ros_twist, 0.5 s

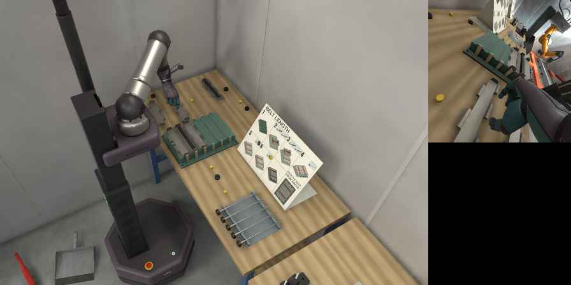R 382 323 59, 0 -1 -100, -3 -100 1, 30, tips 15 16 124, 15 78 125, 6 44 74, -10 40 66, -21 40 59. Base. Camera -182 -1120 1488, 32 57 -75, 87 -49 1

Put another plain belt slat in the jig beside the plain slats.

twist: {linear: {x: -0.003, y: 0.002, z: -0.023}, angular: {x: 0.00, y: 0.00, z: 0.00}}
gripper: {position: 0.030}
thumb: {thumb_x: 0.000, thumb_y: 0.000, thumb_z: 0.000}
index: {index_x: 0.000, index_y: 0.000, index_z: 0.000}
middle: {middle_x: 0.000, middle_y: 0.000, middle_z: 0.000}
ring: {ring_x: 0.000, ring_y: 0.000, ring_z: 0.000}
little: {little_x: 0.000, little_y: 0.000, little_z: 0.000}
cmd_vel: {linear: {x: 0.000, y: 0.000}, angular: {z: 0.000}}
